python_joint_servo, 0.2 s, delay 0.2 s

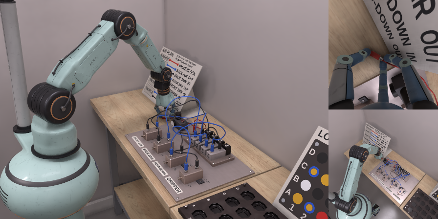R joints -13 47 93 2 24 78, 574 139 12, 19 7 -98, 39 -92 1, 24, tips 0 -42 149, 9 5 147, -8 4 147. Torso joints 318. Camera -279 -1015 755, 53 73 -44, 81 -59 -2
arm.servo_j([-0.221, 0.813, 1.631, 0.033, 0.420, 1.358])
arm.gripper.move(0.024)
arm.move_thumb(0.000, -0.042, 0.149)
arm.move_index(0.009, 0.005, 0.147)
arm.move_middle(-0.008, 0.004, 0.147)
torso.move(0.318)

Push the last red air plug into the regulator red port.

arm.servo_j([-0.223, 0.802, 1.635, 0.014, 0.426, 1.377])
arm.gripper.move(0.023)
arm.move_thumb(0.000, -0.046, 0.142)
arm.move_index(0.005, 0.003, 0.146)
arm.move_middle(-0.005, 0.003, 0.146)
